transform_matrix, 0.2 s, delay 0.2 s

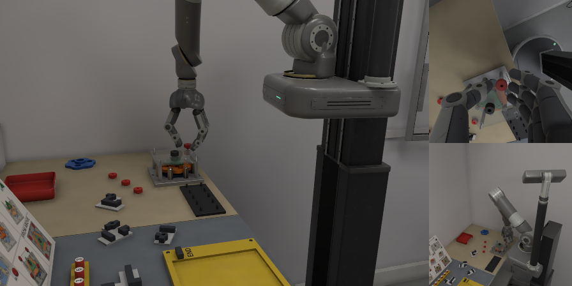R 371 -209 99, 0 0 -100, -95 31 0, 31, tips 0 -28 176, 30 26 178, 0 26 178, -30 26 178. Base. Camera 500 1081 467, -16 -95 -28, -99 16 2
matrix: -0.307 -0.952 0.002 0.371 -0.952 0.307 0.001 -0.209 -0.002 -0.001 -1.000 0.099; gripper: 0.031; thumb: 0.000 -0.028 0.176; index: 0.030 0.026 0.178; middle: 0.000 0.026 0.178; ring: -0.030 0.026 0.178
base: 0.000 0.000 0.000

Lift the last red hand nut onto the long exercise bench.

matrix: -0.890 -0.457 0.004 0.369 -0.457 0.890 0.000 -0.210 -0.003 -0.002 -1.000 0.098; index: 0.030 0.025 0.178; ring: -0.030 0.025 0.178
